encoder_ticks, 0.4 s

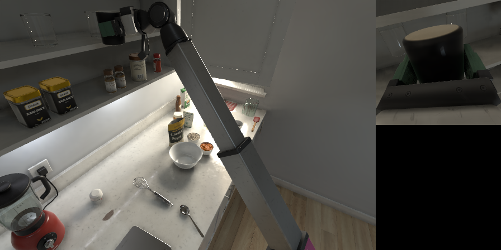R joints 11 136 339 332 32 -64 158, 938 -108 837, 93 30 -21, -31 95 0, 77. Camera 364 374 941, 40 -72 -57, -86 -51 4
2175,3593,339,332,2414,1322,3842,77

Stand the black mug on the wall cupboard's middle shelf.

2174,3572,359,351,2473,1317,3793,67
